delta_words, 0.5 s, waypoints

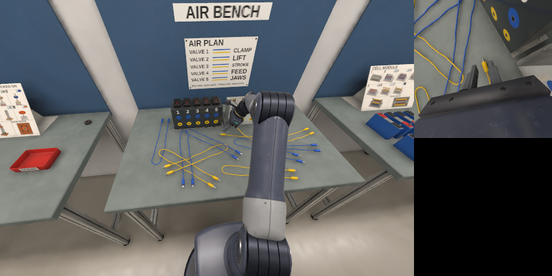R 106 593 651, -50 86 7, 14 0 99, 26. Base. Camera 657, 0 72 69, 100 0 0

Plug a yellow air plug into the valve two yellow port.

R left 2 down 48 ccw 2 B500500500
